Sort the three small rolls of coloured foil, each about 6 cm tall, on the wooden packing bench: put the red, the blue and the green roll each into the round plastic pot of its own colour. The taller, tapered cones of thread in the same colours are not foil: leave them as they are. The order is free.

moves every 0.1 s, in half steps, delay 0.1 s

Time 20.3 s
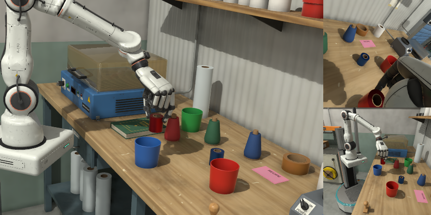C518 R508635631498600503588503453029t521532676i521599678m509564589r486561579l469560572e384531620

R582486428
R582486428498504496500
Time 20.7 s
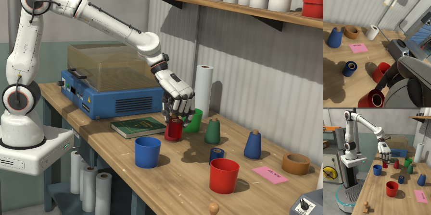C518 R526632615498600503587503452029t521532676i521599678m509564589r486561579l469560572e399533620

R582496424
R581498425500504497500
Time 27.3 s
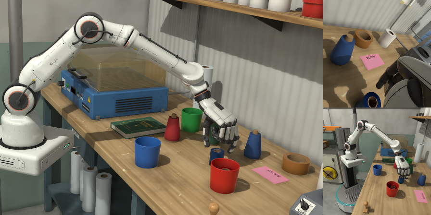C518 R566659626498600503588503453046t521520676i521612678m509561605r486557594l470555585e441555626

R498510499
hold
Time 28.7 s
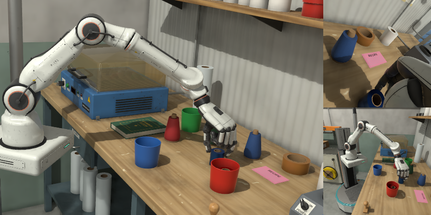C518 R566663626499600503588502453031t521529677i521601678m509561605r486557594l470555585e442556626

Rt501514497i501487497m500500497r500501496l500501497
Rt502525495i503479495m500499495r500500496l501500496
R496488499t502525495i503477494r500500496l501501496
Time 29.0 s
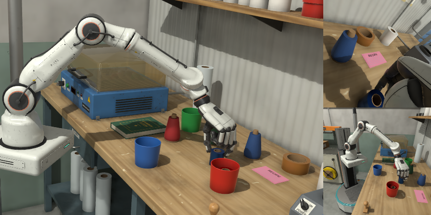C518 R566663626499600503588502453029t521531676i521600678m509561603r486558592l470556583e442556626

R494470498t502526494i503476494m500500495r500500496l501501496
R476452495m500500495r500500496
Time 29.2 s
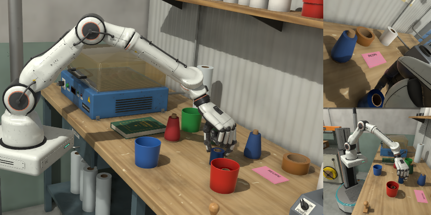C518 R566662626499600503588502453028t522532676i522600678m509561600r486557589l470556580e442555626

R446440493r500501496l500501497
R427440492500502500500m500500496r500501496l500501497
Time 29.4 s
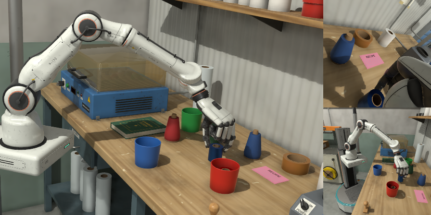C518 R563656625499600502588502453028t522532676i522600678m509561597r486557587l470557578e439553626

R431450492500502500500m500500496r500501496l500501497
R451470492
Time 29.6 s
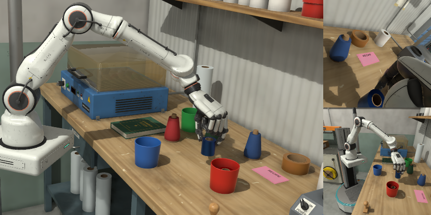C518 R555650624500600502588501453028t522532676i521600678m509561594r486558584l470558576e431546625

Rm500501497r499501497l500501497
R494498498
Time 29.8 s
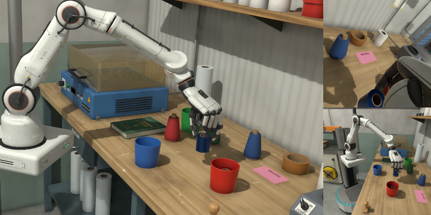C518 R551647624500600502588501453027t522532676i521600678m509561592r486558582l470558575e425543624

hold
Rm500502498r500502498
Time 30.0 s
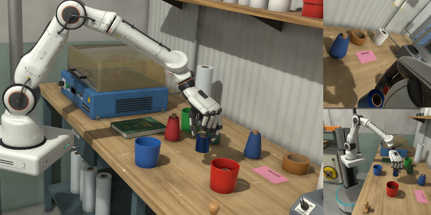C518 R551648624499600502588502453028t522532676i521600678m509562591r486559581l469559573e425543624

R482488497
R457476494500502500500
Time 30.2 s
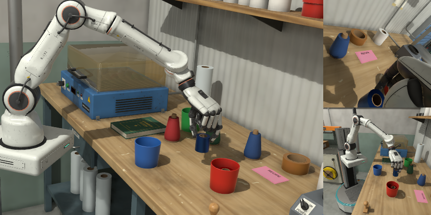C518 R550648624499600502588502453029t522532676i521600678m509563590r486560580l469559573e425543624

R431464490
R412458488500502500500
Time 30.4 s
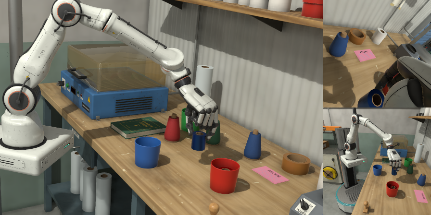C518 R545645623500600502588502452029t522532676i521600678m509564589r486560580l469559573e421541624

R402460486
R399464486500502503500
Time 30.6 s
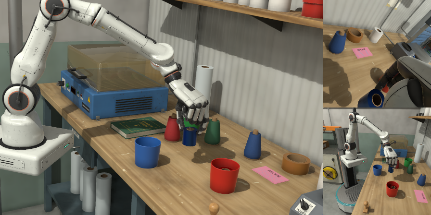C518 R535640622500600502587501451029t522532676i521600678m509564589r486560579l469559573e412537623

R397470485
R395476485500502503500
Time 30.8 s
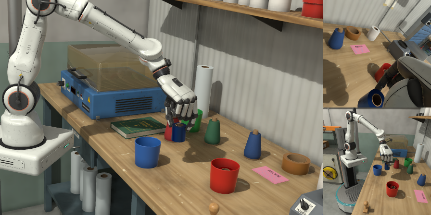C518 R524637620501600502587501451029t522532676i521600678m509564589r486560579l469559573e401533622

R399484486
R412492488499502504500
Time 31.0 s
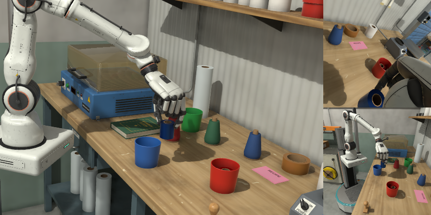C518 R513634619501600503587500450029t522532676i521600678m509564589r486560579l469559573e389532620

R433500491
R451506492
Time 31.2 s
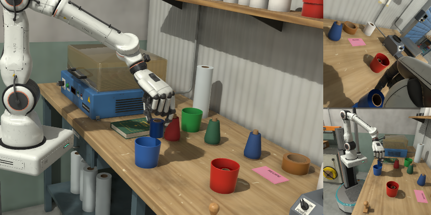C518 R504634618501600502586501449029t522532676i521600678m509564589r486560579l469559573e380531619

R470506493500502503500
R488502496
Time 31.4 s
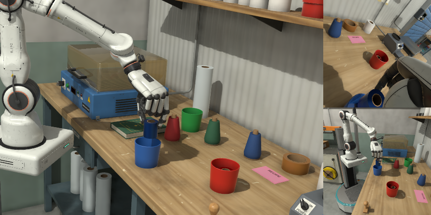C518 R500635617500600502586501449029t522532676i521600678m509564589r486560579l469559573e375531619

R496500499500500503500
Rt500525495
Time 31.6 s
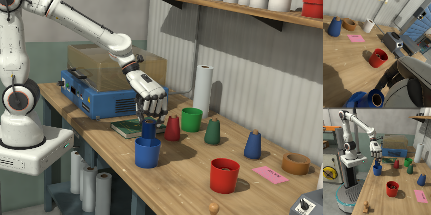C518 R499635617500600503586502449029t522532676i521600678m509564589r486560579l469559573e374532618

hold
R500506500
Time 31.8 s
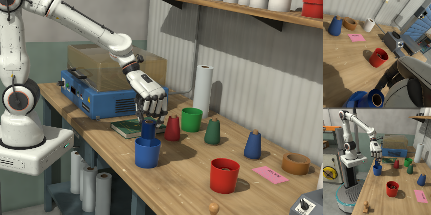C518 R499635617499600502586502449029t521532676i521600678m509564589r486560579l469559573e374532618

R502524501
R502544501
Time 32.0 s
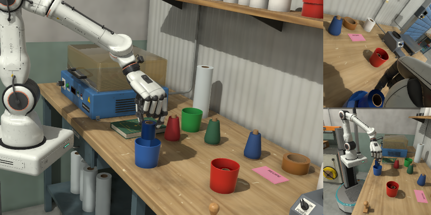C518 R499636617499600503586502449029t520532677i521600678m509564589r486560579l469559573e374532618

R502562501t503525494
R499562502
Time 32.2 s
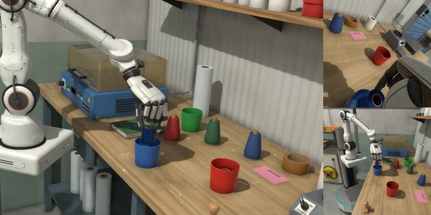C518 R499642617499600503586502449029t520532677i521600678m509564589r486560579l469559573e377531619

R499542502
R497522500
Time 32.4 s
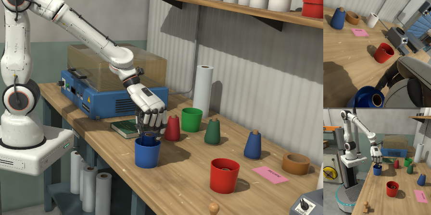C518 R499649618498600503586503449029t520532677i521600678m509564589r486560579l469559573e381531619

R498510499
hold
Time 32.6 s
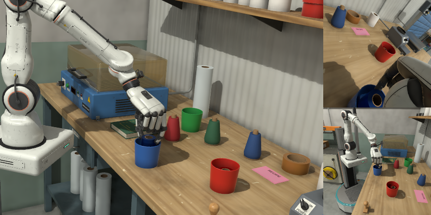C518 R499651618499600503586502449029t520532677i521600678m509564589r486560579l469559573e383531619

R500500497
hold
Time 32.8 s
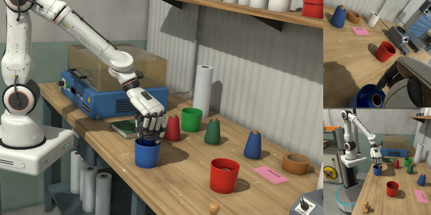C518 R499651618499600503586502449029t520532677i521600678m509564589r486560579l469559573e383531620

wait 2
Rt501513498i501488498
Rt501500500i500499500
R497496498t500499500i500501500
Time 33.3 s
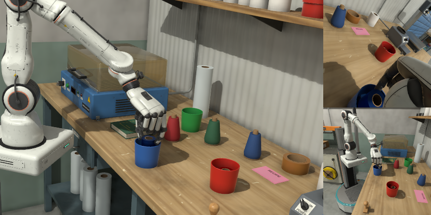C518 R499651618499600503586502449029t520532677i521600678m509564589r486560579l469559573e383531620

Rt500499500i500501500
R498498499t499499500i500502500
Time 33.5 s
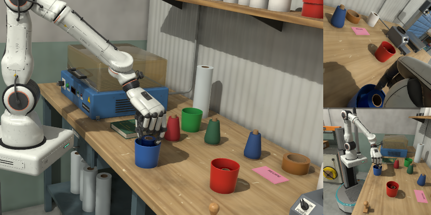C518 R499651618499600503586502449032t521530677i521601678m509564589r486560579l469559573e383531620

Rt499498500i500502500
Rt500496500i500503500m500498507r500500504l501497504
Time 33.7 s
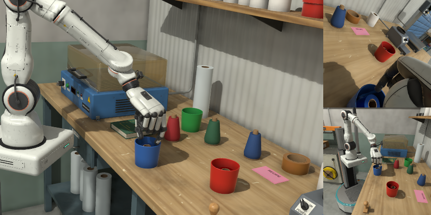C518 R499651617499600503586502449032t520530677i521602678m509564589r486560579l469559573e383531619

Rt501497500i500503500m500499508r500499505
R498500499i500503500m500499508r500499505l501497504
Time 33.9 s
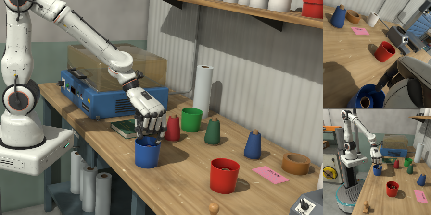C518 R499651618499600503586502449034t520528677i521603678m509562593r486560582l469557575e383531619

Ri500503500l500500502
Ri500503500r500499503l500500502
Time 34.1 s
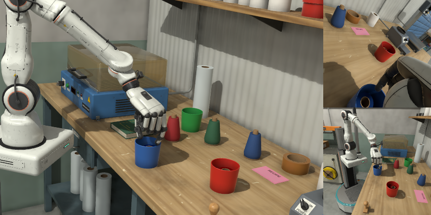C518 R499651618499600503586502449034t520528677i521603678m509562597r486559584l470556577e383531619

Ri500504500
Rr500499502l501500502
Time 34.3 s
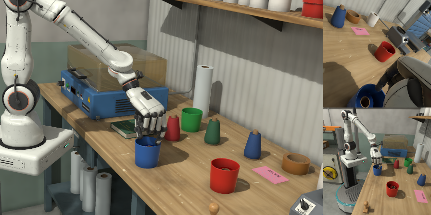C518 R499651617499600503586502449034t520528677i521604678m509562598r486559586l469556578e383531619

Rt501498500
R500490500t501493499i500509500m500500503r500500503l501500502
R500470500t501485499i500517500m499500505r500500503l500500502
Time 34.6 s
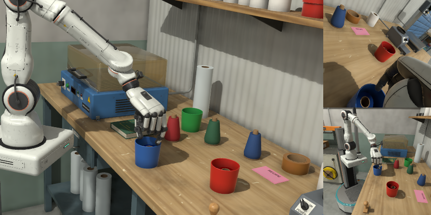C518 R499651617499600503586502449034t521528677i522604678m509562598r486558588l470556579e383531619

R498446499t501479499i500523499m499500505r500500503l500500502
R495424496t500483500i500517500m500500504r500500503l500500503
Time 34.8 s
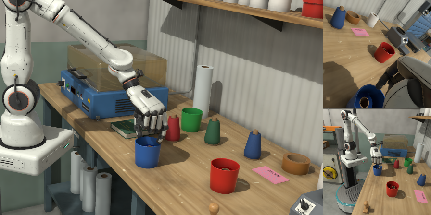C518 R499648618499600502586502449046t521521676i521613678m509562601r486558590l470556581e381531619

R490408497t500491501i500507501m500500502
R482400497i500500501r500499502l500500502
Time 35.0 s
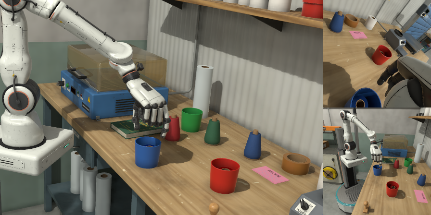C518 R499641617500600502586502449066t522508676i521628677m509562604r486558591l470556582e376531619

R477406498
R471416499t500501500
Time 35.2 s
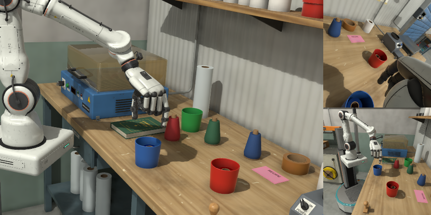C518 R497630617500600503586501449070t522505677i521629678m509562605r486558593l470556584e370532618

R474434498
R481452499
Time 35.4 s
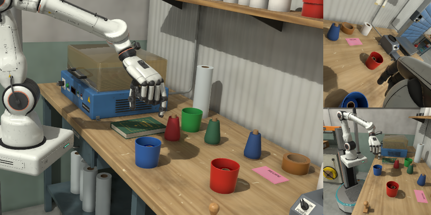C518 R494620617500600503586501449069t522505677i521628678m509562605r486557593l469556584e364533617

R490474497
R496490499
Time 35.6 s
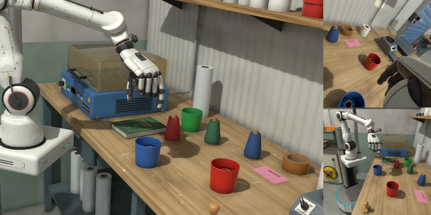C518 R492614617500600503586501449068t522506677i521628678m509562605r486557593l469556584e360534617

hold
hold
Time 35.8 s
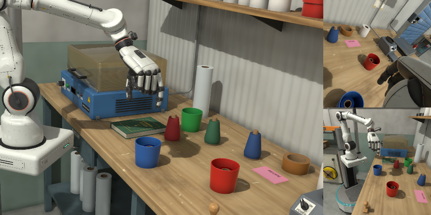C518 R491614617500600503586502449068t522506677i521628678m509562605r486557593l469556584e360534617

hold
hold
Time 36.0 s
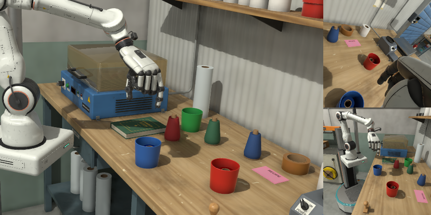C518 R491614617499600502586502449068t522506677i521628678m509562605r486557593l469556584e360534617

hold
hold
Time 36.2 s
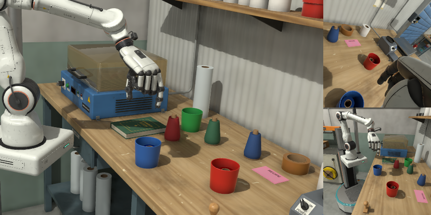C518 R491614617499600503586502449068t522506677i521628678m509562605r486557593l469556584e360534617

hold
hold
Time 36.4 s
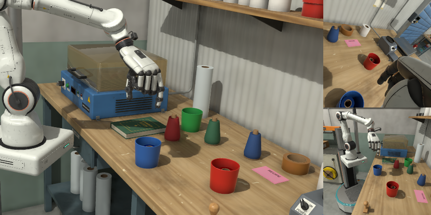C518 R491614617499600503586502449068t522506677i521628678m509562605r486557593l469556584e360534617

hold
hold
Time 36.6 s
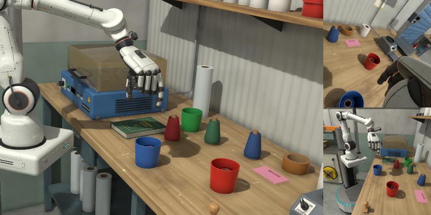C518 R491614617499600503586502449068t522506677i521628678m509562605r486557593l469556584e360534617

done
